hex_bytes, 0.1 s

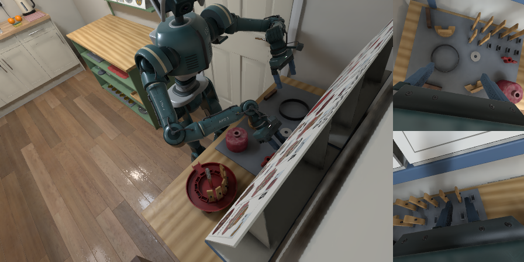R 229 705 454, 58 62 -54, -68 0 -73, 29. L 320 637 786, 30 91 -30, -70 0 -71, 110. Base. Camera 1701, -13 76 63, 99 16 0

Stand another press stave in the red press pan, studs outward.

8037E48967F7802806BC3800800800800800800000800800800
